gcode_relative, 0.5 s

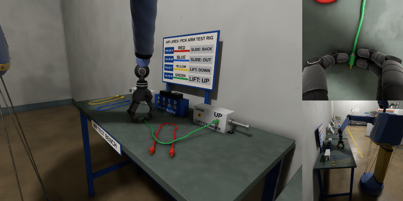R 696 -316 3, 0 0 -100, -99 11 0, 22, tips 0 -23 159, 15 22 160, -15 22 160. Base. Camera 201 -1026 336, 60 76 -25, 79 -62 0

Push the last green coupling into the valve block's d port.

G91 G1 X0.0 Y0.0 Z0.0 A0.0 B0.0 C0.0 S7.6
M100 (thumb) 0.0 5.5 0.2
M100 (index) 0.0 -8.7 -0.3
M100 (middle) 0.0 -8.4 0.0
